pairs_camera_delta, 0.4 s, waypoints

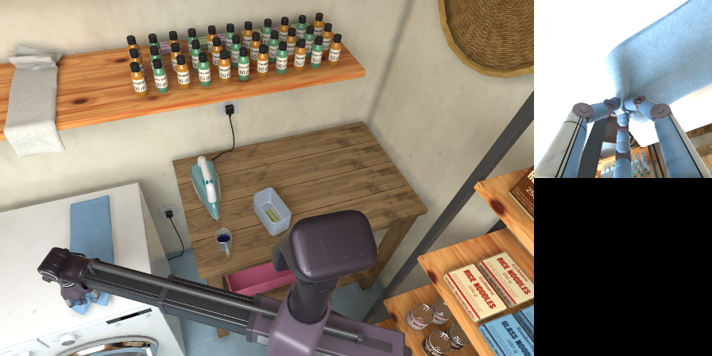R -582 391 1168, -4 63 77, 66 -57 50, 6, tips 0 -11 146, 9 5 146, -10 6 147. Camera 1250, 4 -64 -77

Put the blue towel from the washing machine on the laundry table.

position x=+4 y=-68 z=-83 grip=+37 thumb thumb_x=+0 thumb_y=+33 thumb_z=-24 index index_x=-38 index_y=-21 index_z=-38 middle middle_x=+39 middle_y=-23 middle_z=-39
